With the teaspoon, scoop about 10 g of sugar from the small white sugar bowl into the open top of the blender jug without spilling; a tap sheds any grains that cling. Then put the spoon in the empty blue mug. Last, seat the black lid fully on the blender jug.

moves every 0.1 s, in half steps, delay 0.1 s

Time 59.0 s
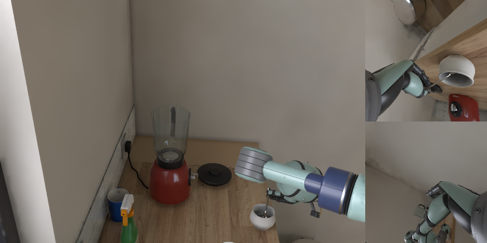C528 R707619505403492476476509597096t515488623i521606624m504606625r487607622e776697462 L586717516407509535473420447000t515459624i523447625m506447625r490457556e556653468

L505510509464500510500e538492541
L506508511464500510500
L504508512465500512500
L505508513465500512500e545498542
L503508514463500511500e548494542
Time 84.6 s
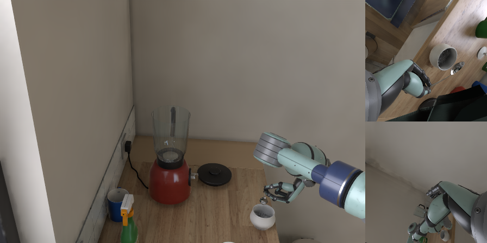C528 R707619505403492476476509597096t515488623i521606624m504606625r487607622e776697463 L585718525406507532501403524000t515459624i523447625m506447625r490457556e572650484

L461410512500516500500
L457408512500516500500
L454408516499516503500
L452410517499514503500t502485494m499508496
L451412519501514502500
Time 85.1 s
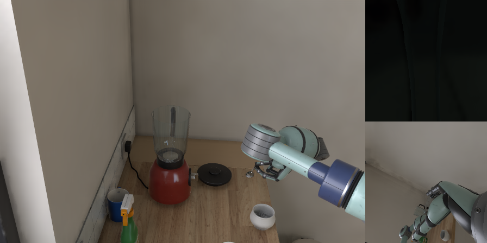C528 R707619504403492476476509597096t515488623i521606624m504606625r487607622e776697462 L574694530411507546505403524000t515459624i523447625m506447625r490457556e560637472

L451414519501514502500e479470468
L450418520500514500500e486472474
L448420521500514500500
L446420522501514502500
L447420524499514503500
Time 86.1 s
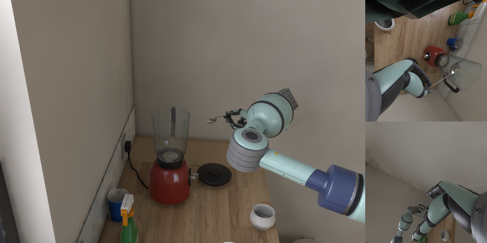C528 R707619505403492476476509597096t515488623i521606624m504606625r487607622e776697463 L544652545426507567511403522000t515459624i523447625m505448625r490457556e545629449

L420478534501510502500e509492516
L420492534501508502500e511490521
L422500533502508499500e513490525
L429500529505506497500e513498529
L440496523511506494500e512498527
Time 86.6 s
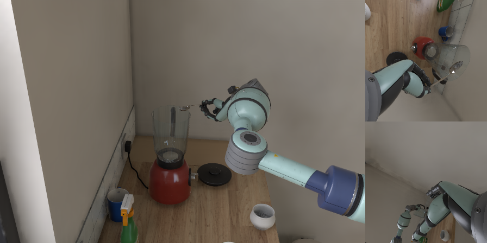C528 R707619505403492476476509597096t515488623i521606624m504606625r487607622e776697462 L522648556432506573512403520000t515459624i523447625m505448625r490457556e544629446

L464490510520504487500
L487480498528500480500
L499478494532498479500
L500478496532498479500
L497480495530498479500
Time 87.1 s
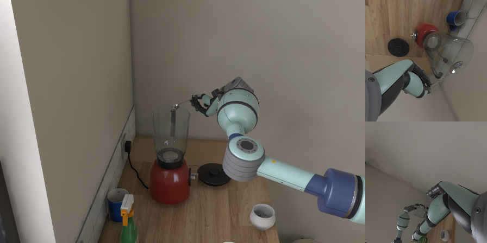C528 R707619505403492476476509597096t515488623i521606624m504606625r487607622e776697463 L515645558433500574499400500000t515459624i523447625m505448625r490457556e542632442

L497478495530500479500
L497478495530500479500
L499478494532498479500
L495480491531498477500
L491484487528498476500
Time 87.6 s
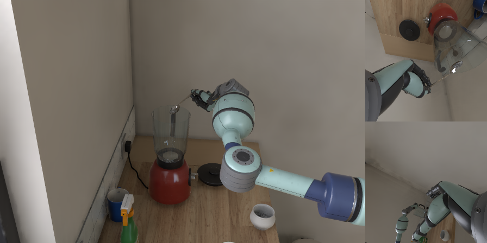C528 R707619505403492476476509597096t515488623i521606624m504606625r487607622e776697463 L514638558431491572478408468000t515459624i523447625m505448625r490457556e540636436

L488486486528496476500
L485488485528494476500
L483490482525496475500
L483490482525496475500
L483490482528496476500
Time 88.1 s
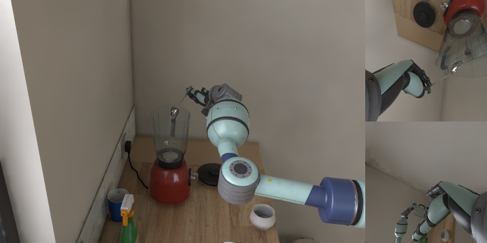C528 R707619505403492476476509597096t515488623i521606624m504606625r487607622e776697463 L510635554425490566460427444000t515459624i523447625m505448625r490457556e538640430

L484490483528496476500
L484488483527496474500t500485494
L484488483525496475500
L484490483524496478500
L486492487522496481500
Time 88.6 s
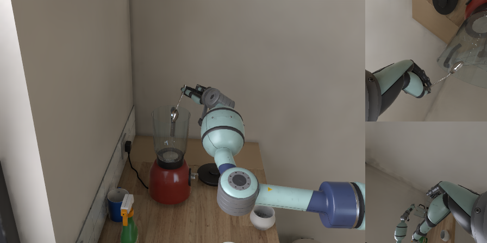C528 R707619505403492476476509597096t515488623i521606624m504606625r487607622e776697463 L506633550420492560449455427000t515459624i523447625m505448625r490457556e537644424

L489494488517496484500
L493492490512498489500
L496482493
L499480494
L500500496
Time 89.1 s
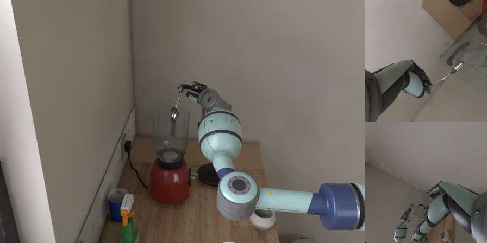C528 R707619505403492476476509597096t515488623i521606624m504606625r487607622e776697463 L504631549418494558447469421000t515459624i523447625m505448625r490457556e537645421

L501520497
L498514496
L498498496
L500492496
hold
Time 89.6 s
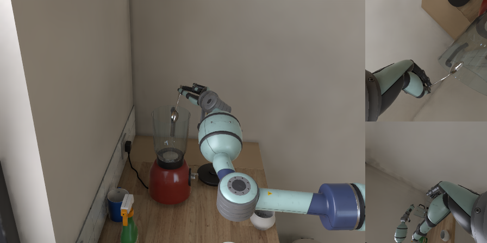C528 R707619505403492476476509597096t515488623i521606624m504606625r487607622e776697463 L504632549418493557447469421000t515459624i523447625m505448625r490457556e537645421

L500496496
hold
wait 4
L498498496
hold
hold
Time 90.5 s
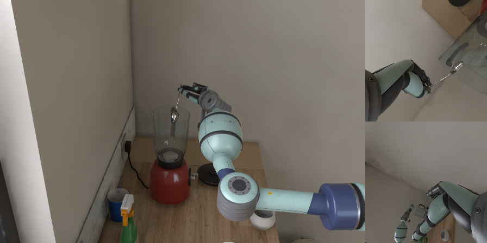C528 R707619505403492476476509597096t515488623i521606624m504606625r487607622e776697463 L504632549418493557447469421000t515459624i523447625m505448625r490457556e537645421

hold
L506472499488504507500
L515444503476510515500
L540426503468516521500
L562424496467516522500
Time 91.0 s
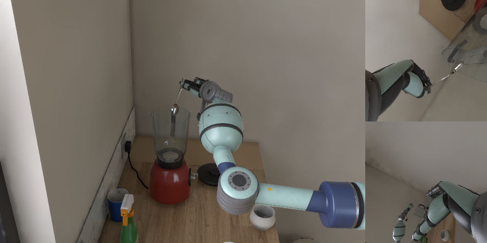C528 R707619505403492476476509597096t515488623i521606624m504606625r487607622e776697463 L506624550422495562446456429000t515459624i523447625m505448625r490457556e537643424

L593452482479510516500
L614486466
L617518455499496498500
L610540452500492496500
L596566455500488496500
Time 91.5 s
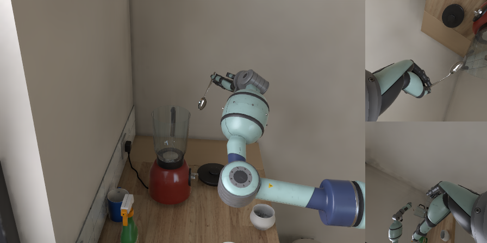C528 R707619505403492476476509597096t515488623i521606624m504606625r487607622e776697463 L531618545426496567447442438000t515459624i523447625m505448625r490457556e538640426

L585586459502486495500
L576598459502484495500
L573600459502482495500
L570600458500482496500
Re493502504 L571600459500482496500e512482564
